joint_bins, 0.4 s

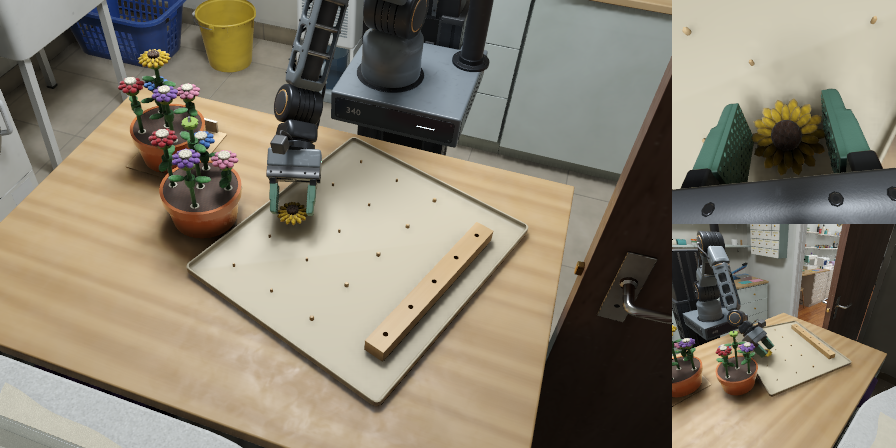R joints 10 31 118 126 26 33, 591 -27 58, 74 23 -63, 29 -96 0, 54. Torso joints 509. Base. Camera 1383 331 898, -66 -23 -71, -34 94 2

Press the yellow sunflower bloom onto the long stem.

138 92 118 29 110 236 119 128 128 128 128
